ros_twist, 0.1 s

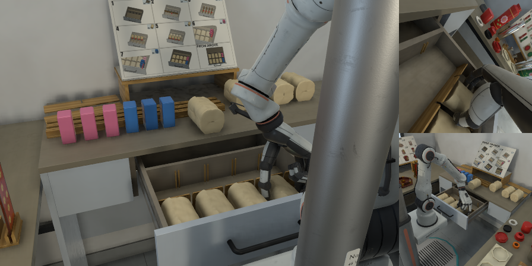R 368 -104 55, -26 19 -95, 0 -98 -19, 81, tips 21 15 177, 34 117 178, 9 118 178, -14 57 93, -30 55 84. Base. Camera -231 335 583, 85 -30 -44, -34 -94 -1

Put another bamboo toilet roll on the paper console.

twist: {linear: {x: 0.007, y: 0.000, z: -0.001}, angular: {x: -0.03, y: 0.04, z: 0.00}}
gripper: {position: 0.078}
thumb: {thumb_x: 0.003, thumb_y: 0.027, thumb_z: 0.000}
index: {index_x: 0.000, index_y: -0.030, index_z: 0.000}
middle: {middle_x: 0.000, middle_y: -0.036, middle_z: 0.000}
ring: {ring_x: 0.000, ring_y: 0.000, ring_z: 0.000}
little: {little_x: 0.000, little_y: 0.000, little_z: 0.000}
cmd_vel: {linear: {x: 0.000, y: 0.000}, angular: {z: 0.00}}
